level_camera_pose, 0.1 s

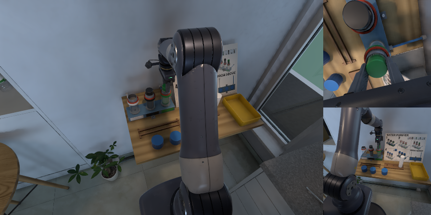R 24 558 610, 0 100 0, -28 0 96, 37. Base. Head -17 50. Camera 719, 0 76 65, 100 0 0
R506639403500600500472500596037 B500500500 E500500

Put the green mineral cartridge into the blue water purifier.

R506641402499600500472500596031
